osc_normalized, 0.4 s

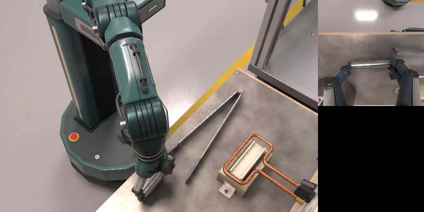R 559 -337 27, 8 0 -100, -4 100 0, 74, tips 0 -45 122, 10 43 123, -10 42 123. Camera 780 -579 753, -39 45 -81, 75 66 0

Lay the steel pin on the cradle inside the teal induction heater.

[0.000, 0.001, 0.017, 0.000, 0.000, 0.000, -0.11, 0.000, 0.000, 0.000, 0.000, 0.000, 0.000, 0.000, 0.000, 0.000]
